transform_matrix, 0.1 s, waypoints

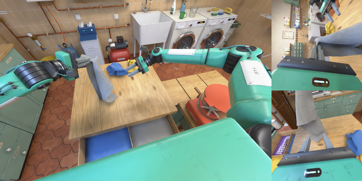R 627 -120 1024, 0 91 -42, 100 0 0, 46. L 600 84 1174, 67 -67 -31, -22 21 -95, 4. Base. Camera 128 -21 1475, 60 -17 -78, -28 -96 0
right matrix: -0.001 1.000 -0.001 0.627 0.421 0.001 0.907 -0.120 0.907 0.000 -0.421 1.024; gripper: 0.046
left matrix: -0.704 -0.220 0.675 0.600 -0.710 0.214 -0.671 0.084 0.004 -0.952 -0.307 1.174; gripper: 0.004
base: 0.000 0.000 0.000

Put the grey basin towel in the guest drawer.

right matrix: -0.001 1.000 0.005 0.628 0.429 -0.004 0.903 -0.120 0.903 0.003 -0.429 1.046
left matrix: -0.705 -0.220 0.674 0.601 -0.709 0.214 -0.672 0.084 0.004 -0.952 -0.307 1.196; gripper: 0.000
base: 0.000 0.001 0.000
